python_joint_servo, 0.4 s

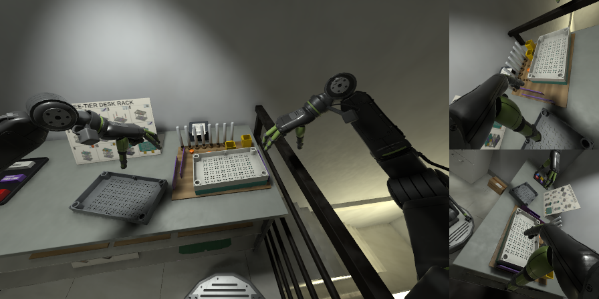R joints 70 43 -45 84 102 -96 -50, 494 -205 245, 0 0 -100, 0 100 0, 96, tips 15 -12 123, 23 106 124, 6 106 125, -10 40 66, -21 39 59. L joints 74 72 -58 113 92 -70 0, 452 269 246, 0 0 -100, -77 64 0, 96, tips 15 12 123, 23 -106 124, 6 -106 125, -10 -40 66, -21 -39 60. Torso joints 379. Base. Head 0 43. Camera 106 -2 593, 73 0 -68, 0 -100 0
right.servo_j([1.224, 0.747, -0.784, 1.471, 1.772, -1.680, -0.867])
right.gripper.move(0.096)
right.move_thumb(0.015, -0.012, 0.123)
right.move_index(0.023, 0.106, 0.124)
right.move_middle(0.006, 0.106, 0.125)
right.move_ring(-0.010, 0.040, 0.066)
right.move_little(-0.021, 0.039, 0.059)
left.servo_j([1.286, 1.253, -1.013, 1.973, 1.604, -1.222, 0.002])
left.gripper.move(0.096)
left.move_thumb(0.015, 0.012, 0.123)
left.move_index(0.023, -0.106, 0.124)
left.move_middle(0.006, -0.106, 0.125)
left.move_ring(-0.010, -0.040, 0.066)
left.move_little(-0.021, -0.039, 0.060)
torso.move(0.379)
base.move(0.000, 0.000, 0.000)
head.move(0.000, 0.749)

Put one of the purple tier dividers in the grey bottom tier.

right.servo_j([1.226, 0.744, -0.786, 1.474, 1.771, -1.680, -0.862])
right.move_little(-0.021, 0.039, 0.060)
left.servo_j([1.283, 1.258, -1.012, 1.972, 1.608, -1.220, -0.004])
left.move_middle(0.005, -0.106, 0.125)
base.move(0.001, 0.046, -0.008)
head.move(0.002, 0.749)
